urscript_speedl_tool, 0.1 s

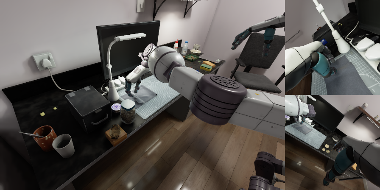R 579 194 683, 0 100 0, -71 0 71, 119, tips 21 -14 152, 30 130 154, 6 130 155. L -27 471 632, -1 100 -2, 73 2 68, 20, tips 22 -38 153, 30 -78 155, 6 -78 155. Camera 530, 4 61 79, 100 -6 0

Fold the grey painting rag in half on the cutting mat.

speedl(in_tool([-0.001, 0.000, 0.000, 0.00, 0.00, 0.00]), a=5) # right
rq_move(0) # right
set_thumb([0.000, 0.000, 0.000]) # right
set_index([0.000, 0.000, 0.000]) # right
set_middle([0.000, 0.000, 0.000]) # right
speedl(in_tool([0.004, 0.011, -0.001, 0.00, 0.00, 0.00]), a=5) # left
rq_move(213) # left
set_thumb([0.000, 0.000, 0.000]) # left
set_index([0.000, 0.000, 0.000]) # left
set_middle([0.000, 0.000, 0.000]) # left
